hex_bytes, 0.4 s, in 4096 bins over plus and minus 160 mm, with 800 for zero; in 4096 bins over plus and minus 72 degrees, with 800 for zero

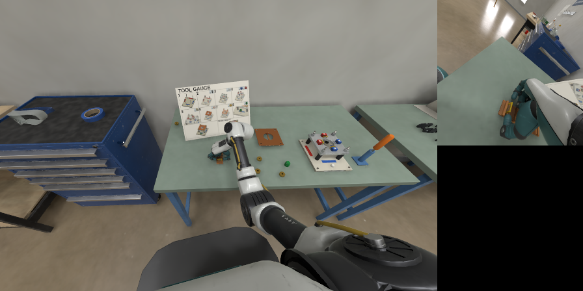R 5 636 454, 0 100 0, -100 0 0, 22, tips 16 20 106, 17 72 107, 6 44 73, -10 40 65, -22 39 59. Base. Head -12 48. Camera 1502, 0 75 66, 100 0 0

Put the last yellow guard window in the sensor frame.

7FB7FE810800800800CED80783F8038047C97F78008007FC8007FF7FB8027FF805800800800800800
